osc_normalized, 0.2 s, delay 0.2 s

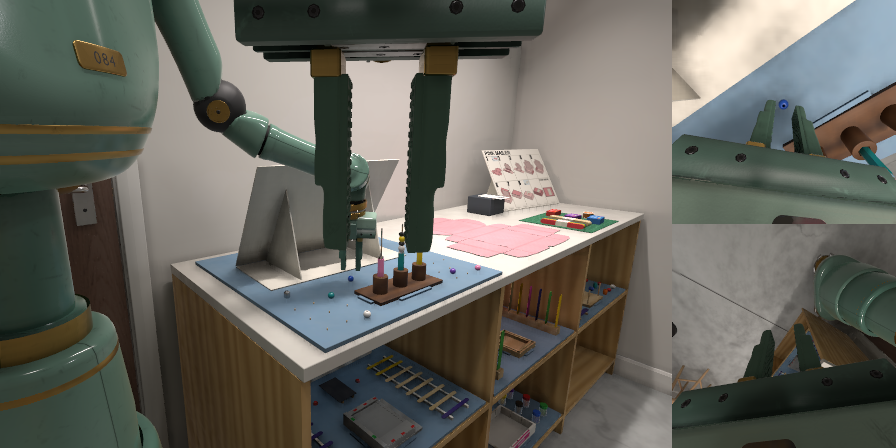R 417 -168 1102, 0 0 -100, -100 -8 0, 26. L 308 497 850, -1 10 -99, 100 4 0, 22. Base. Camera 430 -345 1142, -18 96 -23, 98 18 0

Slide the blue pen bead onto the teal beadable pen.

[0.000, 0.000, 0.000, 0.000, 0.000, 0.000, 0.53, 0.005, 0.000, -0.007, 0.000, 0.000, 0.000, 0.60, 0.000, 0.000, 0.000]
